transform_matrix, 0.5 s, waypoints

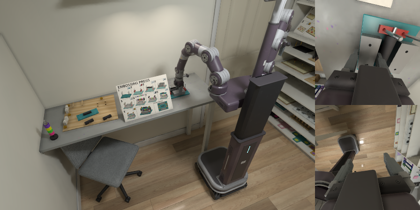R 231 -471 329, 0 0 -100, 0 -100 0, 94. L 442 305 52, 0 0 -100, 100 -1 0, 53. Base. Camera -842 917 1094, 73 -23 -65, -34 -94 -5
right matrix: 1.000 0.000 -0.002 0.231 0.000 -1.000 0.000 -0.471 -0.002 0.000 -1.000 0.329; gripper: 0.094
left matrix: 0.009 1.000 0.003 0.442 1.000 -0.009 0.005 0.305 0.005 0.003 -1.000 0.052; gripper: 0.053
base: 0.000 0.000 0.000

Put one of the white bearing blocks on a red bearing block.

right matrix: 1.000 0.001 0.000 0.231 0.001 -1.000 0.002 -0.471 0.000 -0.002 -1.000 0.329
left matrix: 0.014 1.000 0.001 0.442 1.000 -0.014 0.001 0.305 0.001 0.001 -1.000 0.056
